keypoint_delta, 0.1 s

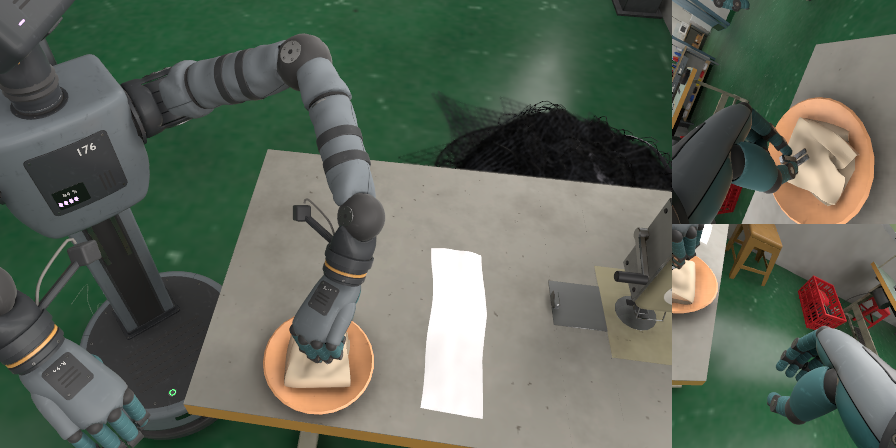R -257 649 231, 0 100 0, 82 0 -58, 28, tips 15 25 124, 21 68 125, 4 68 125, -12 68 122, -28 71 109. L -13 728 355, 15 98 -13, 66 0 76, 2, tips 15 -34 125, 16 -57 126, 6 -45 64, -10 -42 58, -22 -41 52. Camera 782, 0 77 63, 100 -1 0

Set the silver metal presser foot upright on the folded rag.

R500499500496501504503501498t500500500i500500500m501500500l500500500 L497510497498499497505499503t501490497i501509497m500501500r500500500l501500500
